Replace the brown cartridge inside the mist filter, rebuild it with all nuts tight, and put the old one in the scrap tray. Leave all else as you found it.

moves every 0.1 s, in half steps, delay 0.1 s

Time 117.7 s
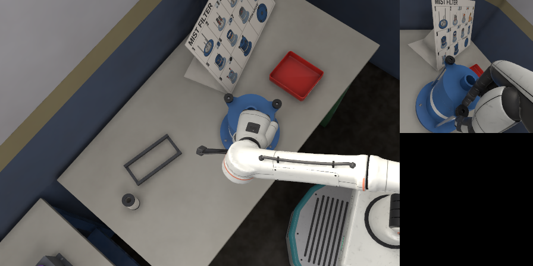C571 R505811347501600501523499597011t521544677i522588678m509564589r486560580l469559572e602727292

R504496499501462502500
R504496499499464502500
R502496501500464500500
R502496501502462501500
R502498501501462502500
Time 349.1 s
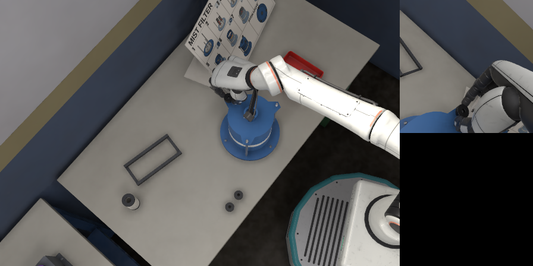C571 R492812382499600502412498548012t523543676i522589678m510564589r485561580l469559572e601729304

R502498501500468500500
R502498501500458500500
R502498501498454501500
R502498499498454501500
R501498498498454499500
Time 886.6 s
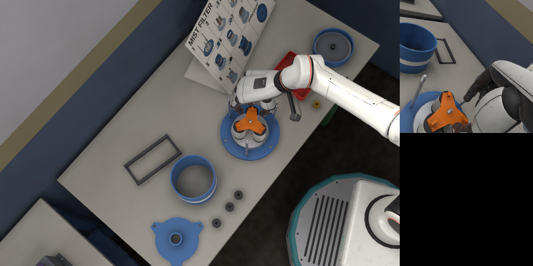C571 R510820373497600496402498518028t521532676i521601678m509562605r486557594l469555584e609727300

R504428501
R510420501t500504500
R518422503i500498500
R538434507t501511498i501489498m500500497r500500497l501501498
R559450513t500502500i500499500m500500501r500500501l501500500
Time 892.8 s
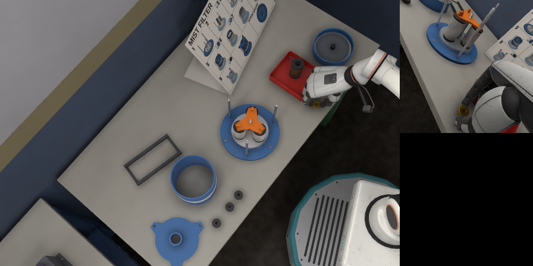C571 R569855390500600500401500513009t521544677i522587679m509561605r486557594l470555584e615729311

Rt502520494i503484494m500500495l501500496
Ri502485495m500500495r500500496l501501496
Ri502484495m500500495r500500496l501501496
Rt501517495m500500496r500500496
Rm500500496r500501496l500501497
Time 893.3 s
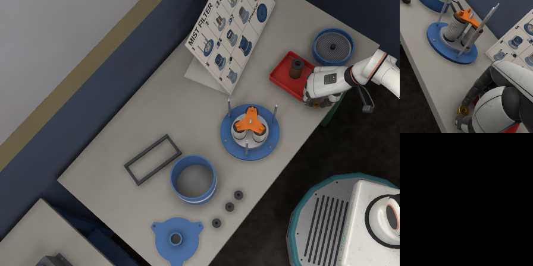C571 R569855390500600500401500513007t522547676i522587678m509562598r486557587l470556578e615729311

Rm500500496r500501496l500501497
hold
R499494498m500500496r499501496l500501497
R501484498m500500496l500501497
R501470498
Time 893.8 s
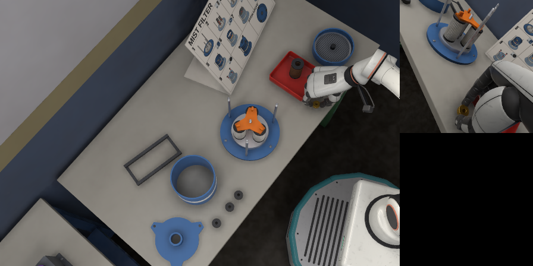C571 R568854390500600500401500513007t522546676i522587678m509562592r486558582l469558574e615728310

R502458501m500501497r500502498l500501498
R502444501
R499432502
R499424502
R500418500
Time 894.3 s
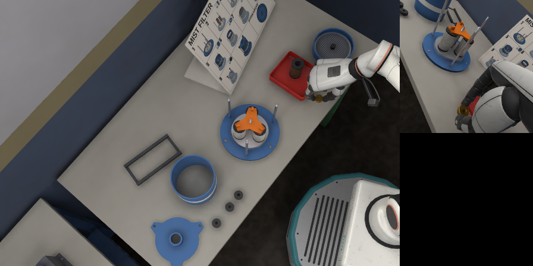C571 R569838391500600500401500513007t522547676i522587678m509563589r486560580l469559572e617727302

R501414498
R501410498500498500500
R500410500498488499500
R499412502498476499500
R487416500498470499500
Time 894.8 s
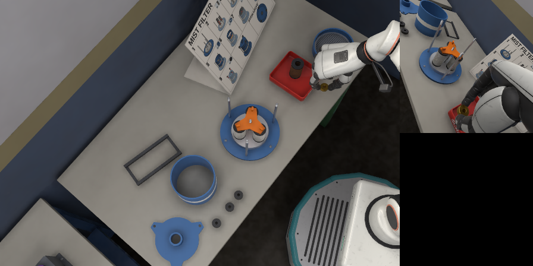C571 R569814391500600501400500504007t521547676i522587678m509563589r486560580l469559572e617726295

R473422494498468499500
R453436484498468499500
R438454475496468499500
R428474470496468499500
R424488469498470499500
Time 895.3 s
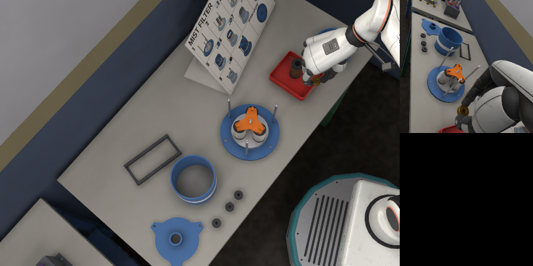C571 R556798386500600501403501474007t521547676i522587678m509563589r486560580l469559572e615727301

R420490468499470502500
R417490469499468502500
R419492470499468502500
R421494470498470501500
R420492468498470501500
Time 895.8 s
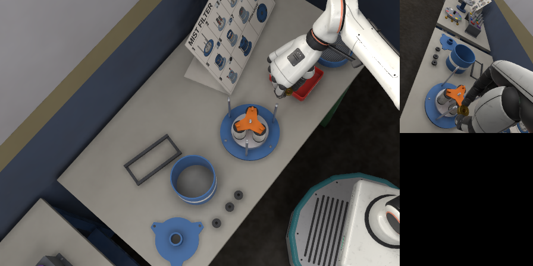C571 R534796377501600501415501447007t521547676i522587678m509563589r486560580l469559572e607729309

R420494468499472502500
R424496469499478502500
R429500471499486504500
R444502479499494504500
R458502486
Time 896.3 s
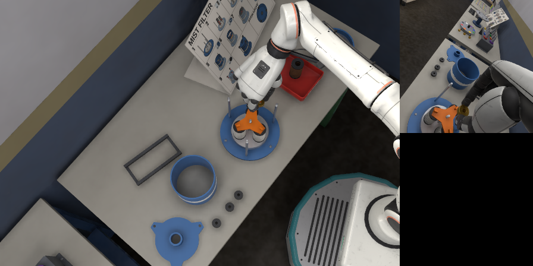C571 R514796370501600500426501432007t521547676i522587678m509563589r486560580l469559572e598732315

R474500490
R487498494
R497498497
hold
hold
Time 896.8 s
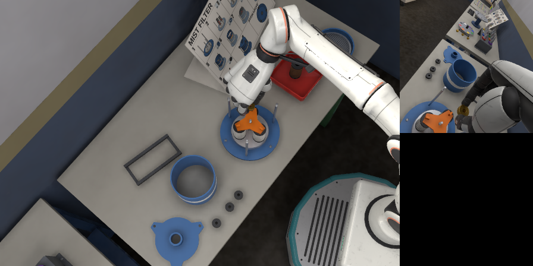C571 R509796368500600500426500433007t521547676i522587678m509563589r486560580l469559572e596733316

hold
R501502498
R501516498e500518500
R502532499e500536500
R502544501e500544500
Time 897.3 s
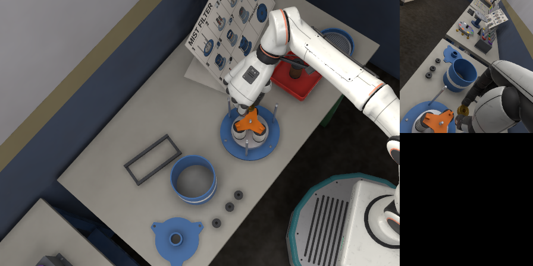C571 R509801368500600500426500433007t521547676i522587678m509563589r486560580l469559572e596737316

R502548501e500542500
R502548499e500542500
R502542499e500542500
R501532498e500542500
R501520498e500536500
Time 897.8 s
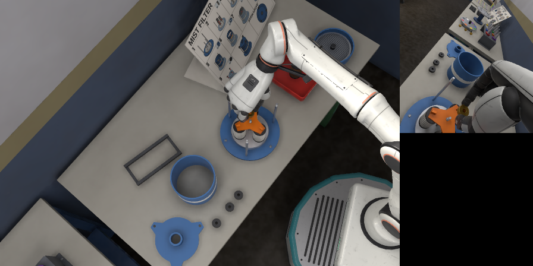C571 R509813368500600500426500433007t521547676i522587678m509563589r486560580l469559572e596748316

hold
hold
hold
hold
hold
R502504499
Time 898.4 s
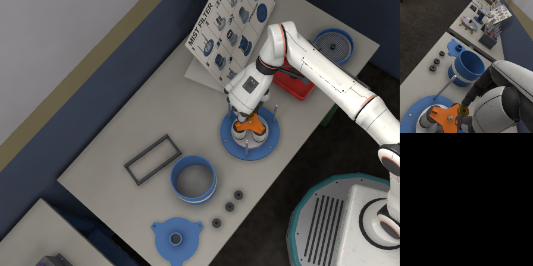C571 R509814368500600500426500433007t521547676i522587678m509563589r486560580l469559572e596750316

R502508501
R504512501
R504516499
R504520499
R502520499
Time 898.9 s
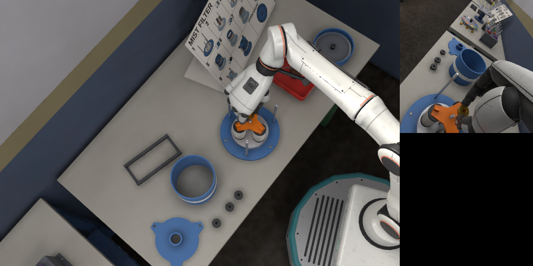C571 R510817368500600500426500433007t521547676i522587678m509563589r486560580l469559572e596750316

R502520499
R502520499
R502514499
R502508499
R502504499
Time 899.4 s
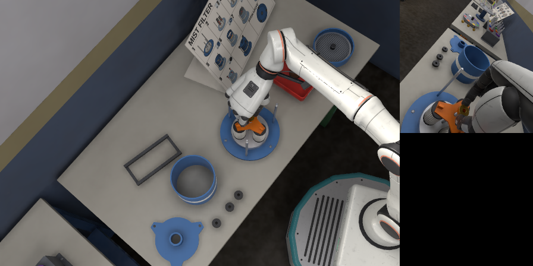C571 R510823369500600500426500433007t521547676i522587678m509563589r486560580l469559572e596751316

hold
hold
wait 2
R502500499
R502502499
R500502500
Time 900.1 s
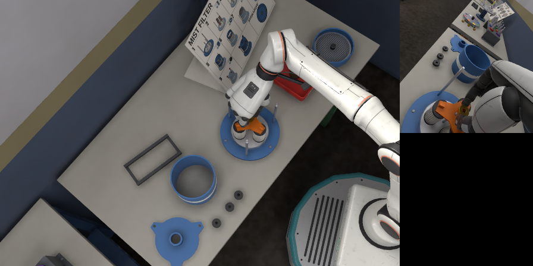C571 R510824369500600500426500433007t521547676i522587678m509563589r486560580l469559572e596751316

R500502500
R501502498t502516496m500501500r499501499
hold
R502502499
hold
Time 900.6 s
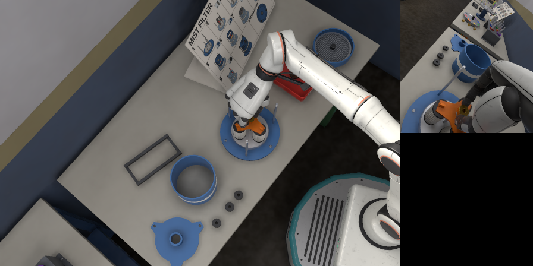C571 R510825369500600500426500433008t522547676i522587678m510564589r485561579l469559572e596751316

R502502499
R502502499
R502502499
R502502501
R502502501
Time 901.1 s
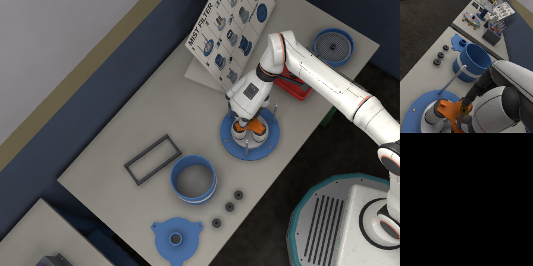C571 R510826369500600500426500433008t522547676i522587678m510564589r485561579l469559572e596751316

R502504499
R502504499
R501502498
R500502500
R500502500
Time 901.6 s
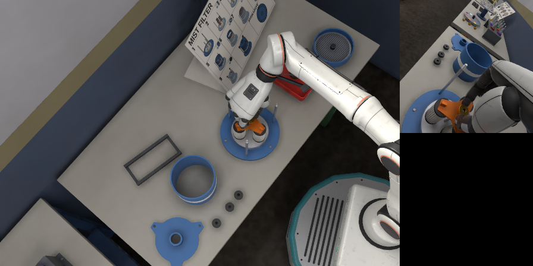C571 R510827368500600500426500433008t523547677i522587678m510564589r485561579l469559572e596751316

R502502501
R502498501
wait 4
Rt500516495i503483494
R502500501500504500500
R502500501500512500500
R502500501500520500500
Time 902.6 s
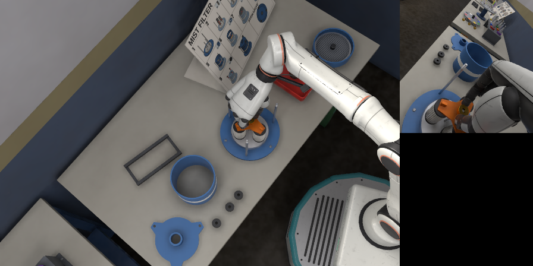C571 R510827368500600500424500435008t522547676i522587678m509564589r485561579l469559572e596750316

R502500501502526501500
R502500501502532501500
R502500499502534501500
R502500501502536501500
R502500501502536501500
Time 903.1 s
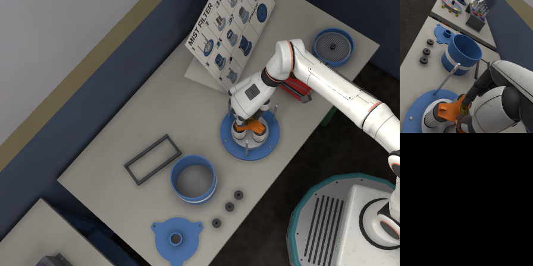C571 R510827368501600500409501458008t522547676i522587678m509564589r485561579l469559572e602747308

R502500501502536501500
R502500501502536501500
R502500501502536501500
R502500501502536501500
R502500501502536501500
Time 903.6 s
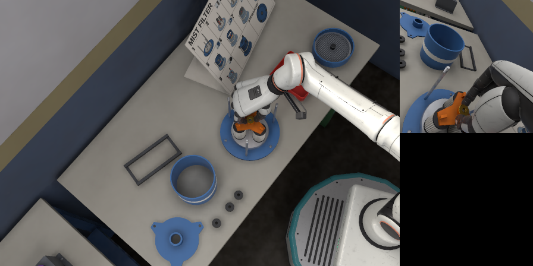C571 R509827368501600500400501492008t522547676i522587678m509564589r485561579l469559572e609744300

R502500501502536501500
R502500501502536501500
R502500501502536501500
R502500499502534501500
R502500501502536501500
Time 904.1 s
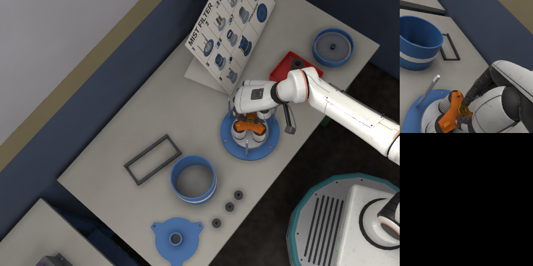C571 R509827368501600499404501527008t522547676i522587678m509564589r485561579l469559572e614743293

R502500501502536501500
R502500501502534499500
R500500500502536499500
R502500501500536500500
R502500501500536500500
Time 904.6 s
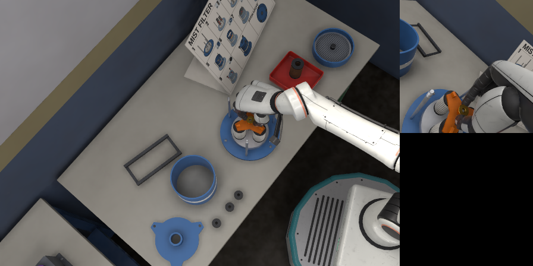C571 R509827368500600500419500558008t522546676i522587677m509564589r485561579l469559572e618743290

R500500500502536499500
R500500500502536499500
R502500501500536500500
R502502501500536500500
R500502500501536498500
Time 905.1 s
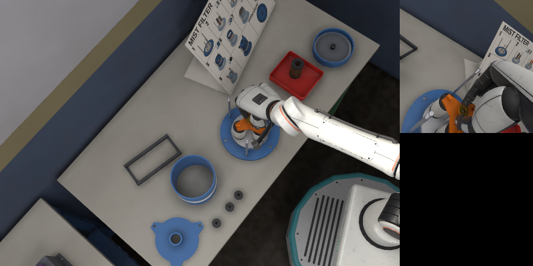C571 R509827368500600499443500582008t522546676i522586677m509564589r485561579l469559572e617743289

R502500501501536498500
R502502501501536498500
R500502500501536498500
R502502501501536498500
R502502501501536498500
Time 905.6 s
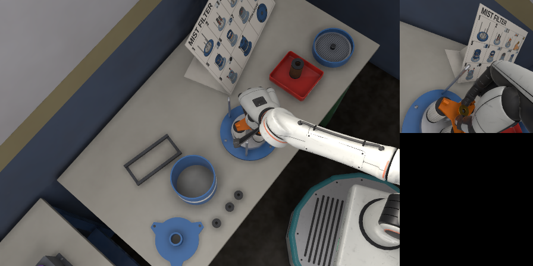C571 R509827369500600500475500597008t521546676i522586677m509564589r485561579l469559572e612743292

R500502500499536498500
R502502501498534499500
R502502501498530499500
R502502501499524498500
R502502501501518498500
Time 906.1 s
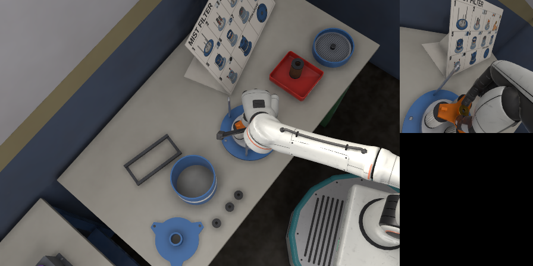C571 R509827369499600500507500600008t521546676i523586677m509564589r485561579l469559572e605744295

R502502501501510498500
R502502501498504499500
hold
hold
Rt501505499i501495499m500500502r500499501l500500501
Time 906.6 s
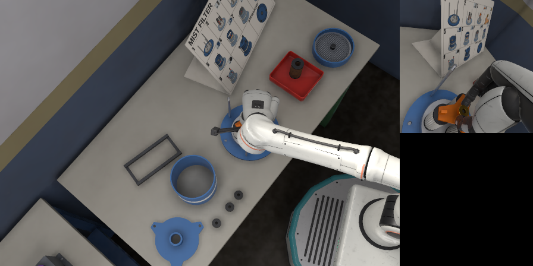C571 R509827369500600500514500599008t521546676i523586677m509564589r485561579l469559572e604745295

Rt500496500i500504500m500500503r500499503l500499502
Rt498496500i502505500m500499504r500499504l501499503
Rt492498500i507503500m500499504l501499503
Rt486504500i513497500r500500503
Rt484508500i515492500m500500503l501500502
Rt489509500i510491500r500500502
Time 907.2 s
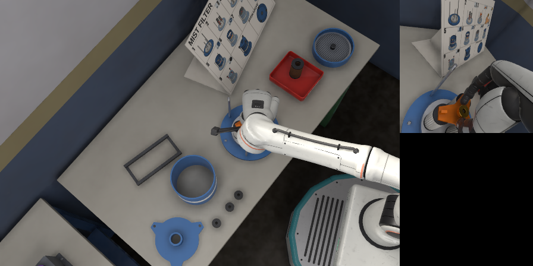C571 R509828369500600500513500599010t510544677i533588677m510563594r486559584l469558576e604745295

Rt498509499i502491499m500500502l501500502
Rt506511499i496490498r500499502
Rt510511499i494489497m500500501
Rt510507500i495493498m500500501
Rt510506499
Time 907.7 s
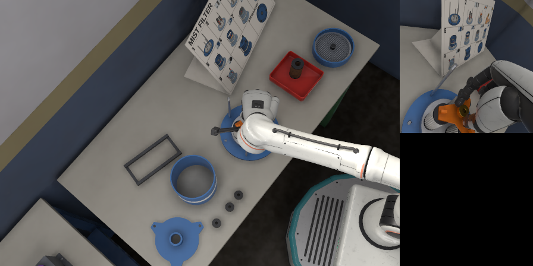C571 R509828369500600500513500599000t505553677i537579677m509563597r486558587l469558578e604745295

Rt511506499i495494497m500500501l500500501
Rt512506498i494494496r500500501
Rt514506498i493494496
Rt514507497i492493496
Rt514509497i493492497
